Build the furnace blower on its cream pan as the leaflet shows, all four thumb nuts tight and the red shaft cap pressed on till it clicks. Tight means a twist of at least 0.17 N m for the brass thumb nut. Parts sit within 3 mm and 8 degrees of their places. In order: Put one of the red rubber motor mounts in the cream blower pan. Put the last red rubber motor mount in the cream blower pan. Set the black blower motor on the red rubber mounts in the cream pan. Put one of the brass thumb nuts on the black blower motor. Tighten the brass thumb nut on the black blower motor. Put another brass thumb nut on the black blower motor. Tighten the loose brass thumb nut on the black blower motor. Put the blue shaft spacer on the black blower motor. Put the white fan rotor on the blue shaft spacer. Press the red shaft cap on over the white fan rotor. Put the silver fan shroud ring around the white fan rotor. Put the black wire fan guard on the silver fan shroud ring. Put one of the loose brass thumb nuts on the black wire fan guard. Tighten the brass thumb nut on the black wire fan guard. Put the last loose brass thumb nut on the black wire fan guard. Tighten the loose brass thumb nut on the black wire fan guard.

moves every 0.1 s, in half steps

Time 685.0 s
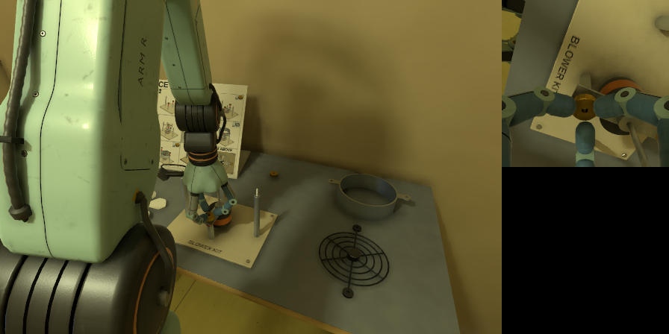C532 R475614381500600500537500593019t500482634i514508633m485509633e473476338

R500500500500382500500
R500500500500390500500
R500500500500432500500
R500500500500476500500
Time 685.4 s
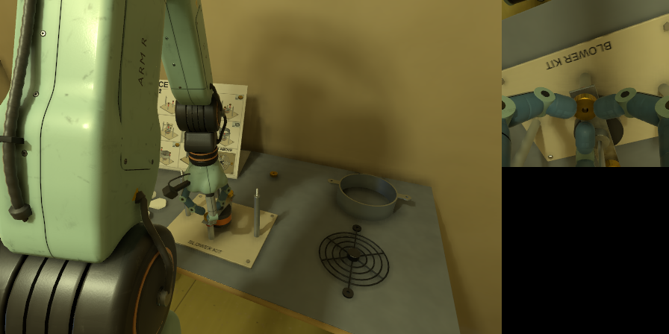C532 R475614381500600500465500594018t500483633i514508632m485509633e473476338

hold
hold
R500506500500522500500
R502512499500548500500
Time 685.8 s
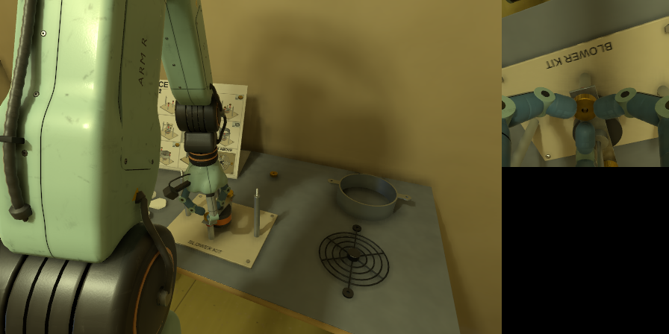C532 R475614381500600500469500595018t500483632i514508632m485509633e473476339

R502510499500578500500
R500508500499604498500
R500508500499618498500
R500506500500620500500t500499502i500500502
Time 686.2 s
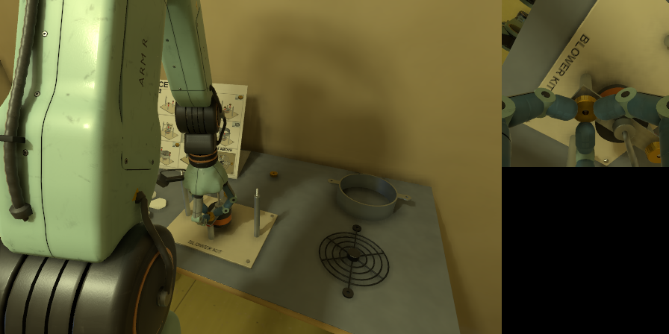C532 R475614381500600500538500593018t500484631i515508631m485509633e473476339

R500506500500622500500
R500506500499608498500t500499503i500501503
R500500500500548500500
R500494500500482500500t500498503i501501503
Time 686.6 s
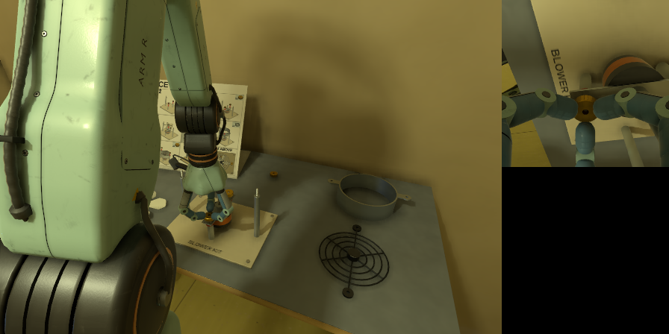C532 R475614381500600500588500548017t500484632i514508632m485509633e473476339

R500496500500428500500
R500498500500396500500t500499500i501500500
R500500500500384500500t500501499i500500499
R500500500501382502500
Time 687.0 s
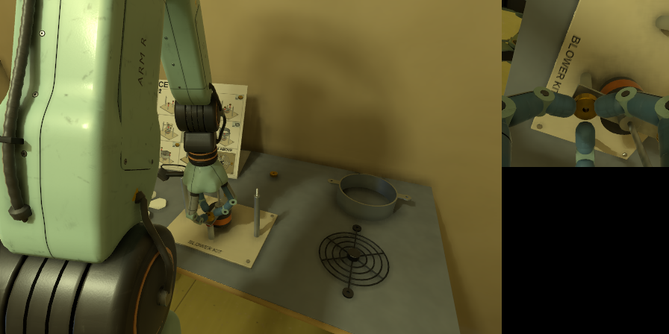C532 R475613381500600500536499593019t500482634i515509634m485509633e472476338

R500500500501382502500t500501499
R501502502500394500500
R500508500500454500500
R500512500500522500500
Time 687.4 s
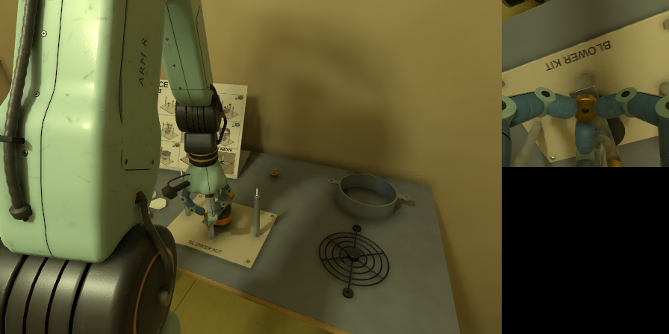C532 R475614381500600500471500596018t500484632i515509633m485509633e473476339

R500510500499574498500
R500506500499604498500i499499499
R501506502500616500500t500498502
R501506502500620500500t500498503
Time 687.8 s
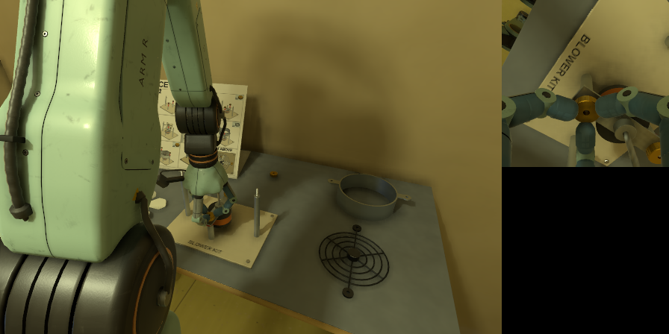C532 R475615381500600500537500593018t500484631i516509633m485509633e473476339

R501506502500622500500t500498503i498499499
R500504500500612500500
R501498502500550500500t500498504
R501494502500482500500i497499499
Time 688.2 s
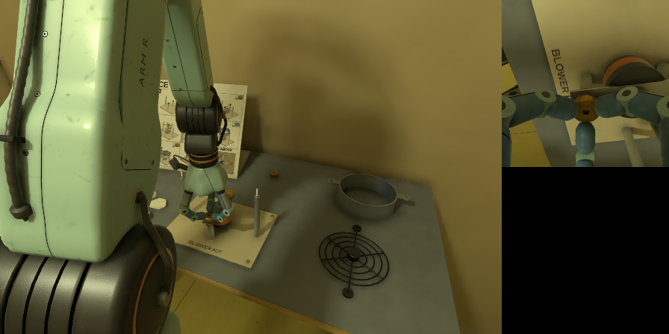C532 R475614381500600500587500549018t500484632i516509633m485509633e473476339

R500494500502428499500t500498503
R500498500502398499500t500498502i499500500
R500500500500384500500t500500499i501501501
R500500500500382500500t500501498
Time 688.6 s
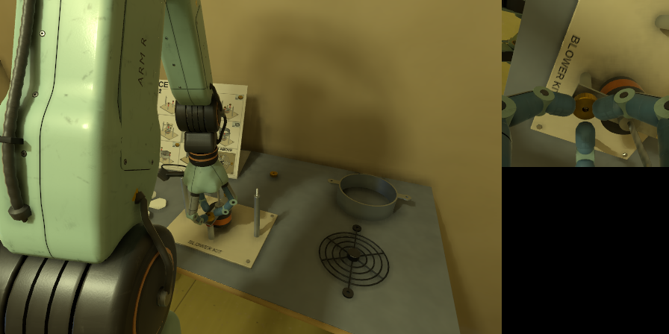C532 R475614381500600500537500593018t500482635i514508632m485509633e473476338

R500500500500382500500
R500502500500394500500
R500508500500454500500
R500512500500520500500
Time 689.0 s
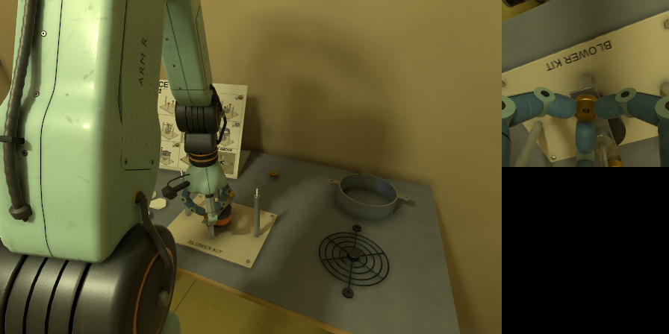C532 R475614381500600500471500596018t500483633i515509632m485509633e473476339

R500510500500574500500
R500506500500604500500
R502506499500616500500
R502506499497622499500
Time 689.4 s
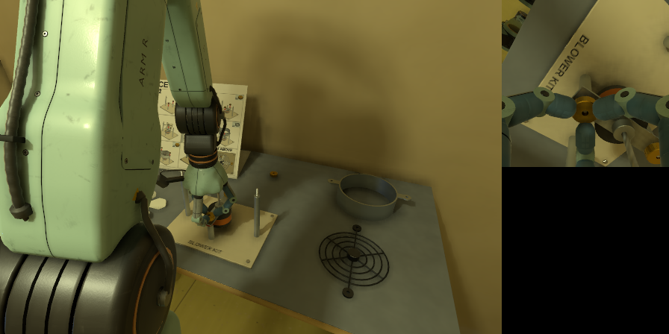C532 R475615381500600501537499593018t500482633i514508631m485509633e473476339

R500506500497624499500i501502503
R500504500500612500500
R502498499500550500500t500501499i501502504
R502494499500482500500m501499499
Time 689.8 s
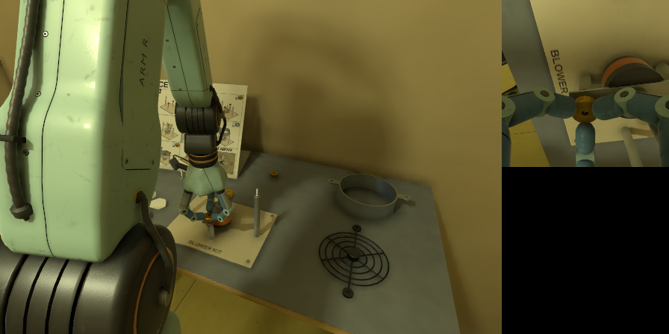C532 R475614381500600500587500549018t500482633i514507632m485509633e473476339

R500494500500428500500i501503504
R500498500500396500500
R500500500500386500500i500500499
R500500500501382502500t500500501m500500501
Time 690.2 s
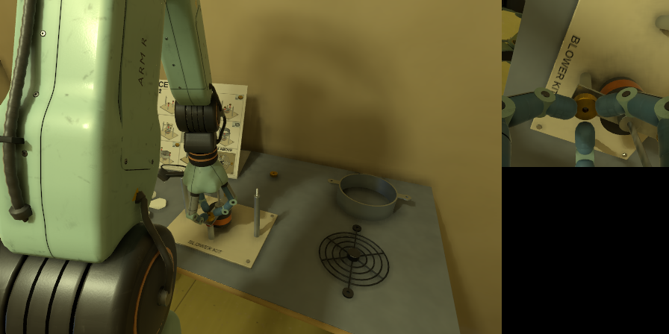C532 R475614381500600500537499593018t500483632i515510635m485508632e472476338

R500500500501382502500i500499498
R500500500500390500500i500499499
R500500500500432500500
hold
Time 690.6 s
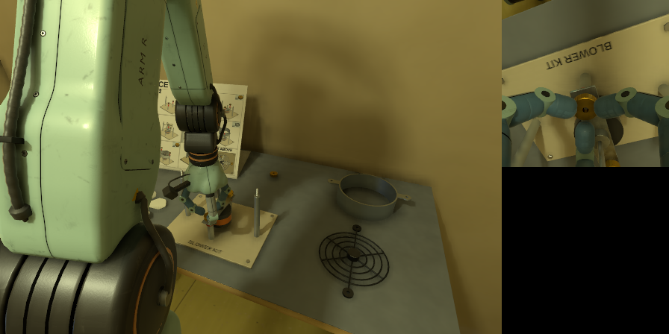C532 R475614381500600501464499593018t500483633i515509633m485508633e473476338

hold
hold
R500508500500522500500
R500512500499546498500
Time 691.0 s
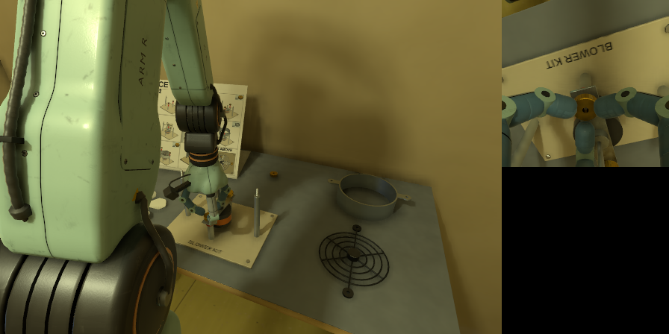C532 R475614381500600501469499595018t500483633i515509633m485508633e473476339

R500510500499578498500
R500508500500604500500m500500499
R500508500500618500500
R500508500500620500500
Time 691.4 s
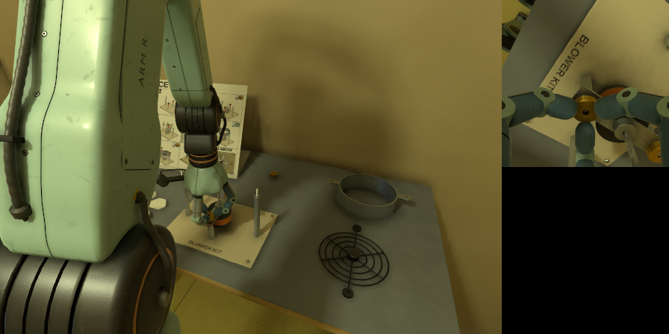C532 R475614381500600500539500592019t500483632i515509632m485508633e473476339

R500508500500620500500m501500499
R501506502499608498500
R503500501499548498500
R502496499500480500500i500499502
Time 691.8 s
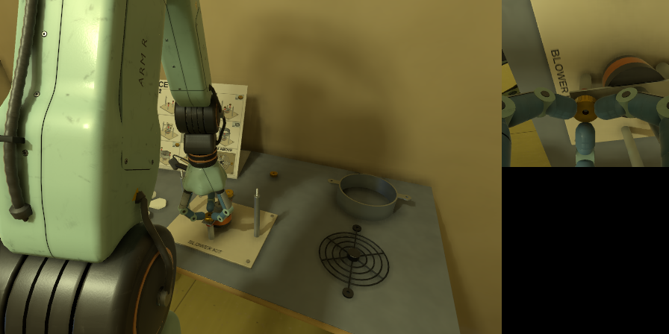C532 R475614381500600500588499548018t500483632i515509632m485509632e472476339

R500496500500428500500t500500501m501500500
R500498500500396500500i499500500
R500498500501384502500t500500499i500500499
R500500500501384502500t500500499m500500501
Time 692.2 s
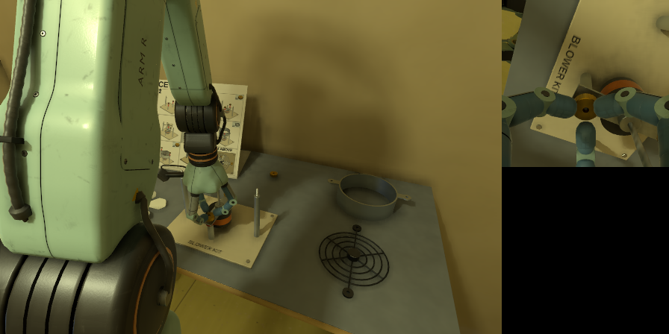C532 R475614381500600501536499593018t500483633i515508633m486509632e473476338

R500500500500384500500
R500502500500392500500
R500506500500452500500
R500512500500522500500
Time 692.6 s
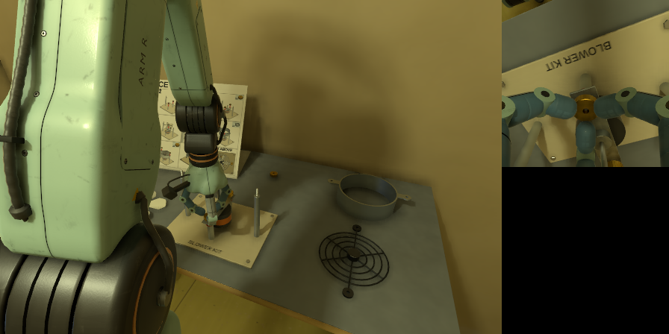C532 R475614381500600501471499596018t500483632i515508632m486509633e473476339

R500510500500574500500m499500500
R500508500497606499500
R500508500497616499500
R500508500500618500500
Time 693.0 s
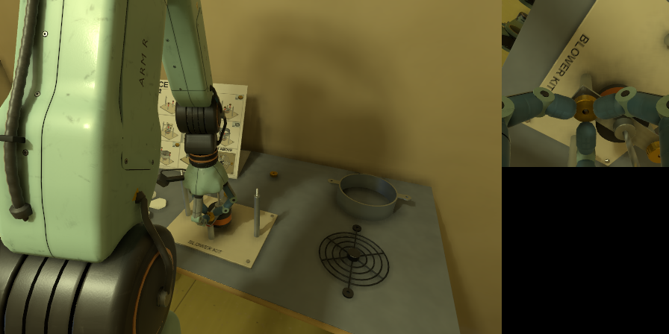C532 R475615381500600500539500592018t500483632i515508631m486509631e473476339

R500508500500620500500t500501501i499501502m498499502
R500506500499612498500
R500500500499550498500i499502502
R500496500500480500500t500501501i500502502
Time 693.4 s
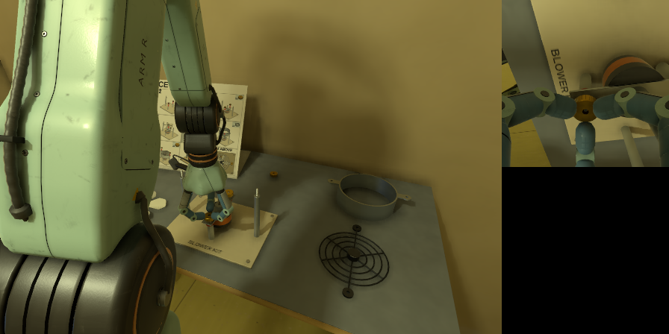C532 R475614381501600500587499549018t500483633i514508632m485508632e472476339

R500496500501428502500t500501501m499500502
R500498500501398502500m500501500
R500500500500386500500t500500499i501499499
R500500500500382500500t500499499m501500499
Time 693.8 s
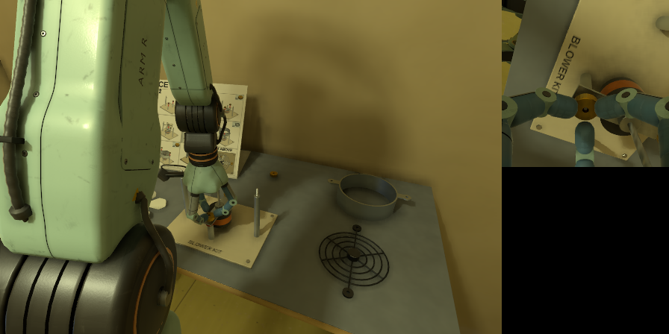C532 R475614381500600500536500593018t500484633i514510633m485509633e473476338

R500500500501384502500
R500500500501392502500
R500506500500452500500
R500512500499522498500
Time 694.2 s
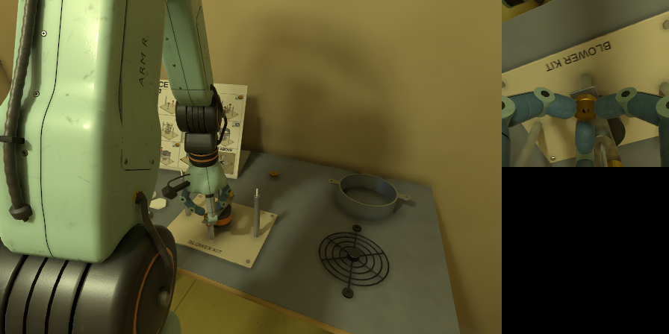C532 R475614381500600500471499596019t500483633i515509632m485508633e473476339

R500510500499574498500
R500506500500604500500i499500500
R500504500500616500500
R500504500500620500500
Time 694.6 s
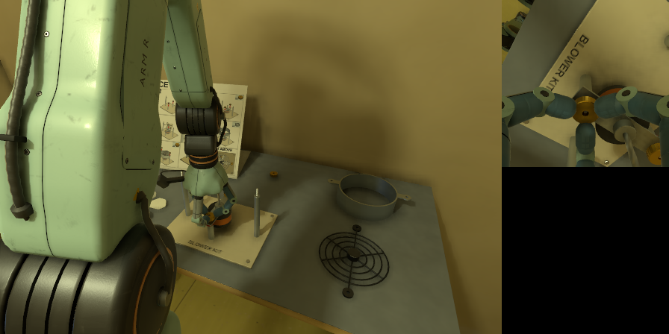C532 R475615381500600500538500592019t500482632i516508632m485509632e473476340

R500504500500620500500t500501501
R500502500500610500500i498500501
R500498500500550500500
R500492500500482500500t500501500
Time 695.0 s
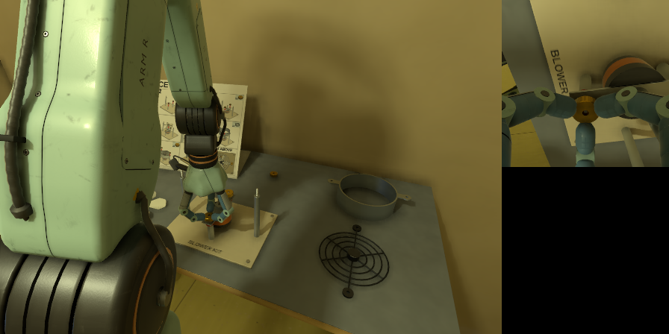C532 R475615381500600501588500548019t500483633i515509633m485509633e473476339

R500492500500428500500
R500496500500396500500
R500500500500384500500i500500499
R500500500500382500500
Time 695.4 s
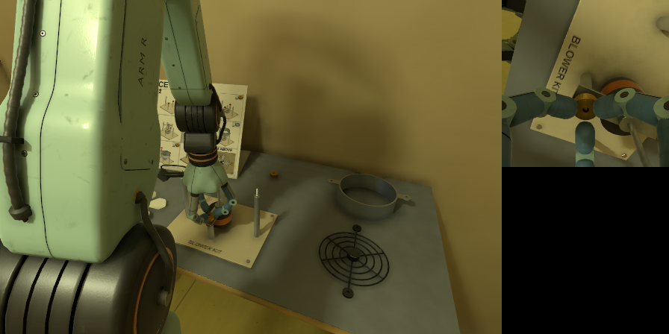C532 R475614381500600501536499593017t500483633i514508633m485508633e472476338

R500500500501384502500
R500500500501390502500i501500500
R500500500500432500500
R500500500499476498500
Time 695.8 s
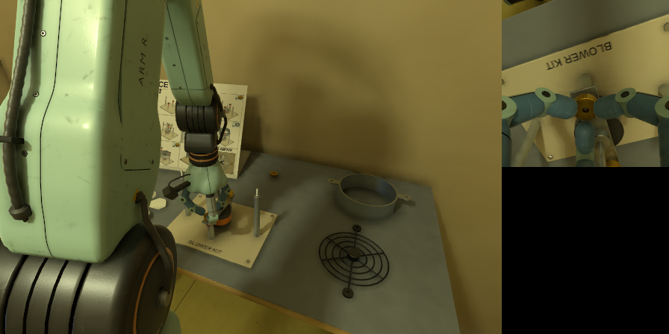C532 R475614381500600501465499594018t500483633i515508633m485508633e473476338

hold
hold
R500508500500522500500
R500514500500548500500
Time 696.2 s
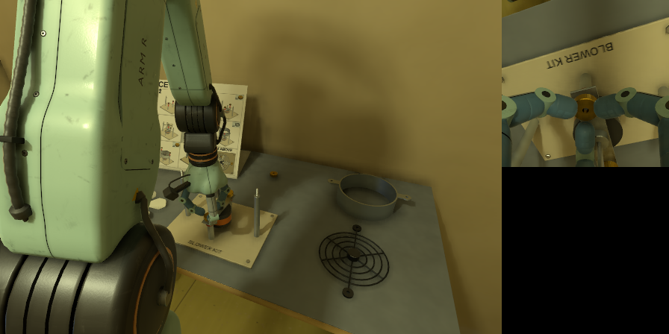C532 R475614381500600500468500595018t500484633i515508633m485508632e473476339

R500510500500580500500t500499500
R500510500500604500500
R500508500500616500500
R500508500498620501500
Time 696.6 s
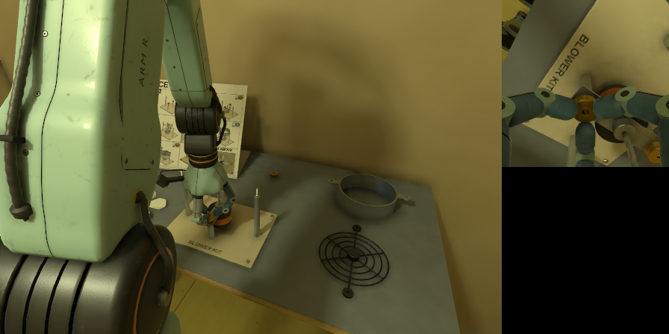C532 R475615381500600501538499593017t500483631i515508631m486508631e473476339

R500508500498622501500t500499502i500502502
R500508500499608498500m499501502
R500502500499548498500
R500496500500482500500
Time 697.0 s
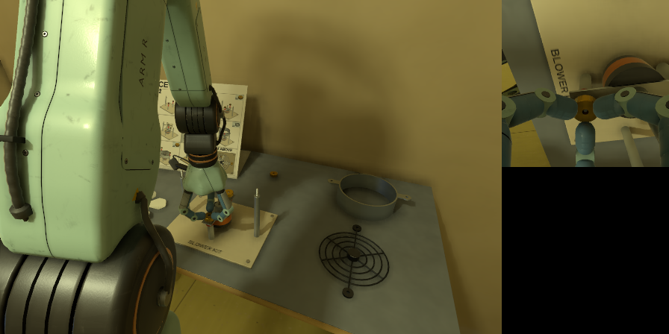C532 R475614381500600500587500549017t500484632i515508632m486508632e472476339

R500496500501428502500t500498502i500502502m499501502
R500498500501396502500t500499501m500500501
R500500500500386500500t500500499i500499499m500500499
R500500500500382500500i500499499
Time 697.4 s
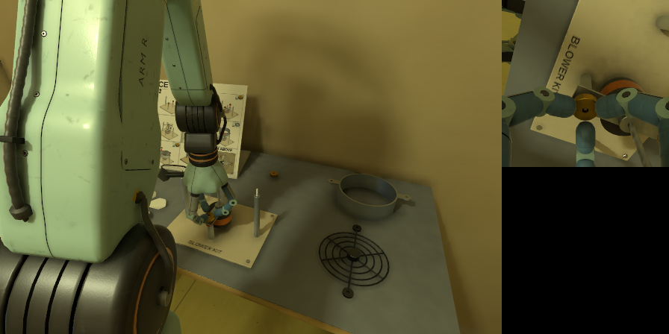C532 R475614381500600500537500593019t500482634i515510634m485509634e473476339

R500500500501382502500
R500500500501394502500
R500506500500452500500
R500512500499520498500
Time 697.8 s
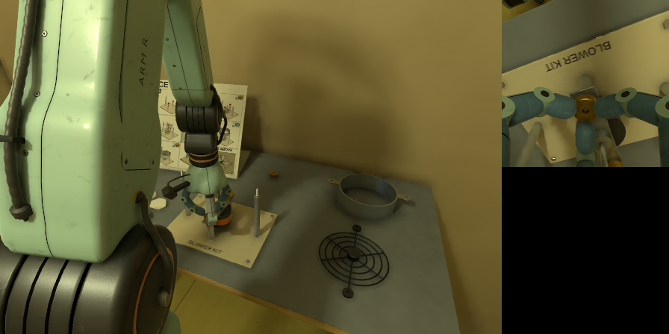C532 R475614381500600500471500596019t500483632i515509633m485509632e473476339

R500510500499572498500
R500506500500604500500
R500504500500618500500
R500504500500622500500t500501501m500499501
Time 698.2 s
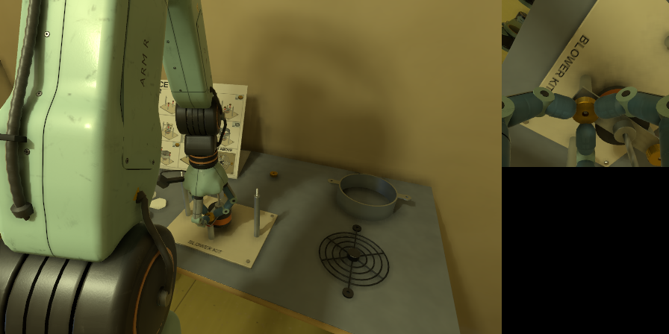C532 R475615381500600500538500592019t500482632i515508632m485509632e473476340

R500504500499620498500
R502502499499608498500i499500501
R500498500500550500500
R500492500500482500500m501499500
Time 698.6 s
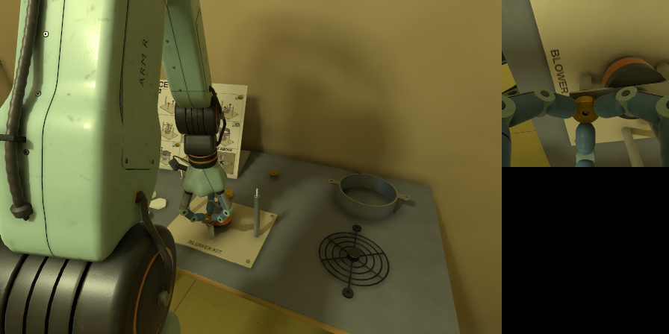C532 R475615381500600500587500548019t500483633i515509633m485509633e473476339

R502494499500428500500m501499500
R500496500501396502500
R500500500501384502500
R501500502500382500500m500501500
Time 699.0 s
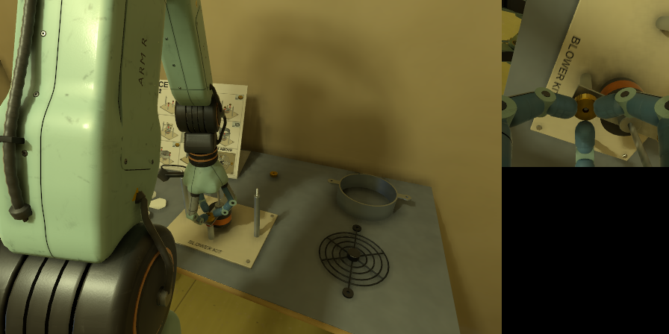C532 R475614381500600501536500593017t500483633i515509633m486508633e473476338

R500500500500382500500
R500500500501392502500i500500499
R500506500500452500500
R500512500500522500500
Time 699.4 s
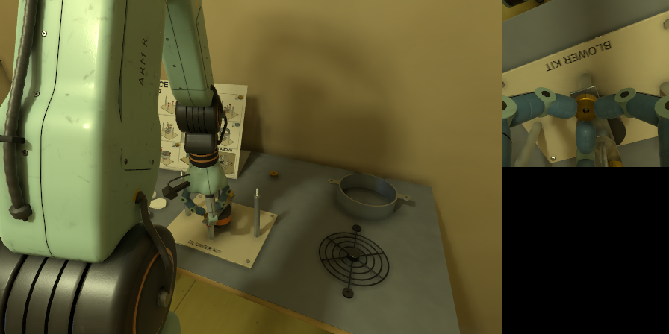C532 R475614381500600500471500596017t500483633i514508632m486509633e473476339

R500510500500574500500
R498510501499604498500m499499500
R498510501499616498500t500499501i500500501
R499508503500620500500m499498501
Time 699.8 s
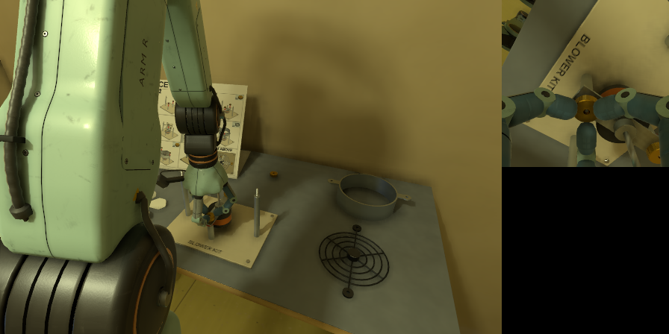C532 R475615381501600500538499593018t500483632i514508631m486509632e473476339

R501508502500622500500i501500502
R501508502500608500500
R501502502500550500500
R501496502500482500500i502501503
